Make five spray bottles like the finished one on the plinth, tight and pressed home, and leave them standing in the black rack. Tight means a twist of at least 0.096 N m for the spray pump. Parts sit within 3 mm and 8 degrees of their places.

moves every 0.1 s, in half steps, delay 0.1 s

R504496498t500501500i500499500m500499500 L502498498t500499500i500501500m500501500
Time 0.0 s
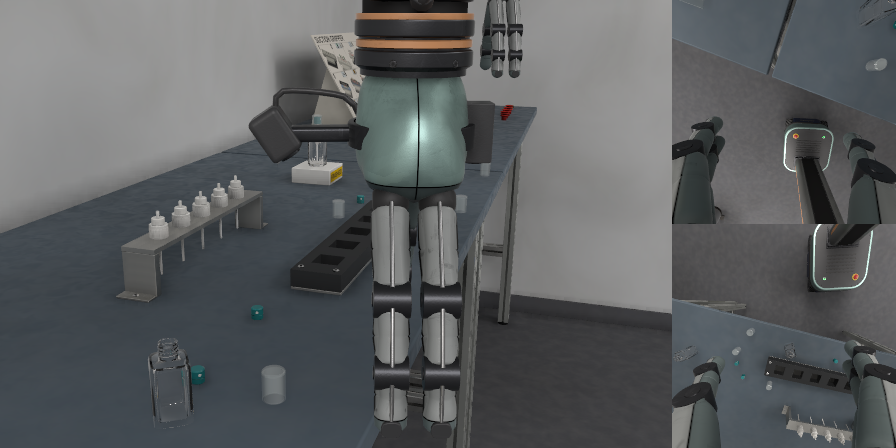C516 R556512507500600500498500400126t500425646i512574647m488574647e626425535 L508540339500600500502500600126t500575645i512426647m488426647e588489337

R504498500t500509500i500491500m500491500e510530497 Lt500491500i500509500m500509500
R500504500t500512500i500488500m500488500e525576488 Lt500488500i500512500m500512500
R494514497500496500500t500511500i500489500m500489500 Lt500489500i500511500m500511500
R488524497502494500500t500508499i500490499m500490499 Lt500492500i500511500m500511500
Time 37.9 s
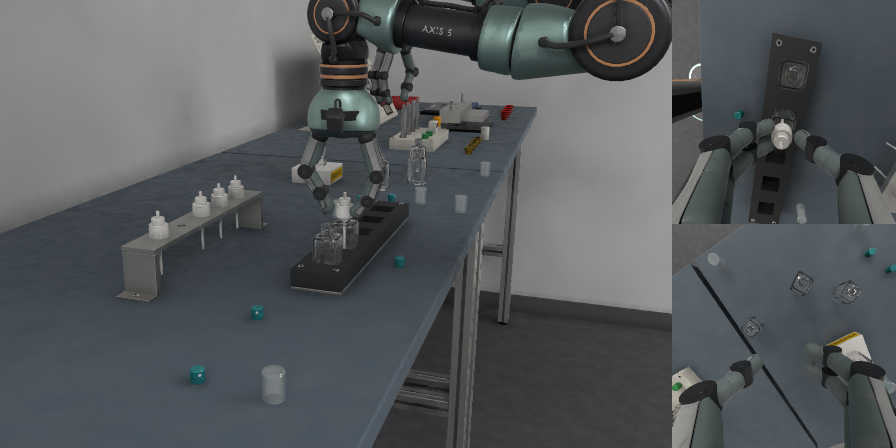C516 R529534608500600500430500428045t500468645i512530646m488530647e597485567 L502554469500600500401500515023t500521645i512481647m488481647e573499434

L501496494500406502500
L502498496500390502500t500501500
L502498496502382500500
L502498498502380500500
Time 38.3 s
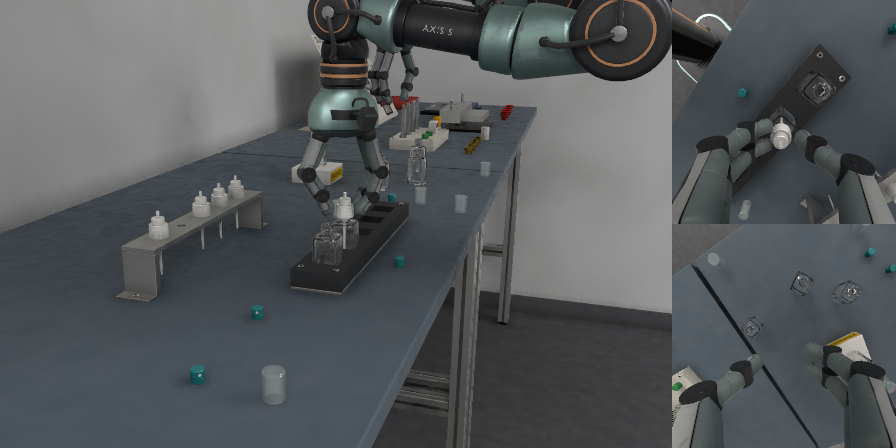C516 R529534608500600500430500428045t500468645i512530646m488530647e597485567 L501554469500600500415500447024t500521645i512480647m488480647e573499433

L504500496500380500500
L504500498500382500500
L504498498500382500500
L504498498500380500500
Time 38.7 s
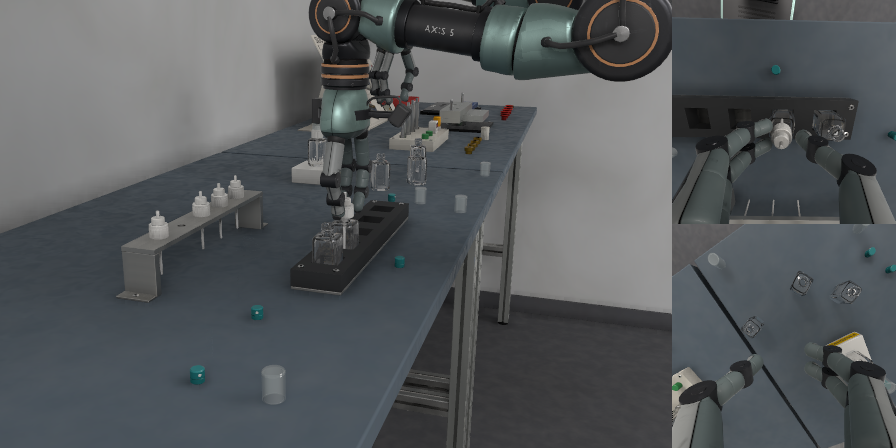C516 R529534608500600500430500428045t500468645i512530646m488530647e597485567 L502554468500600500475500403025t500521645i512479647m488480647e573499433

L504498498500382500500
L502498500500380500500
L502498500502382500500
L502498500502384500500
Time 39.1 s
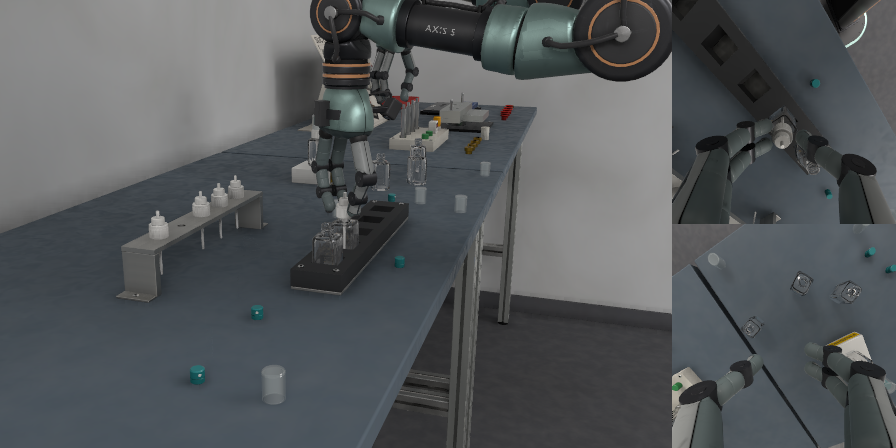C516 R529534608500600500430500428045t500468645i512530646m488530647e597485567 L502554468500600500559500419025t500521645i512479647m488480647e574499433

L504498498500382500500
L502498500500380500500
L502500500500382500500
L500500500500382500500
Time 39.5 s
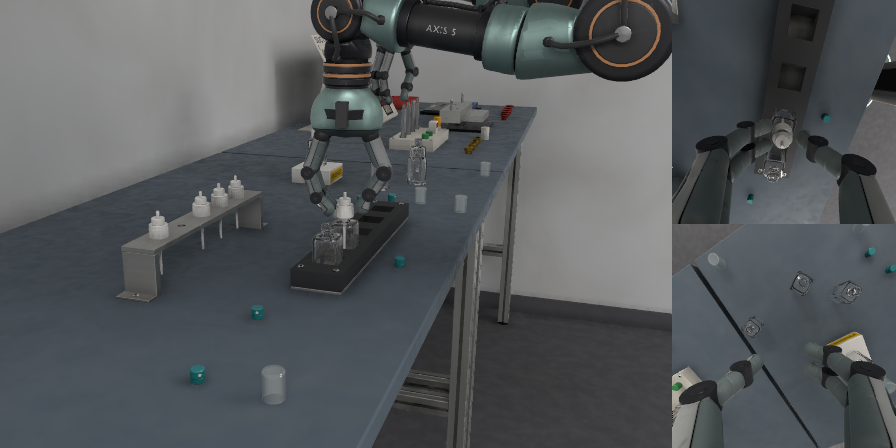C516 R529534608500600500430500428045t500468645i512530646m488530647e597485567 L502554469500600500600500503025t500521645i512479647m488480647e574499433

L500498500500382500500
L500498500500384500500
L500498500500382500500
L500498500500382500500
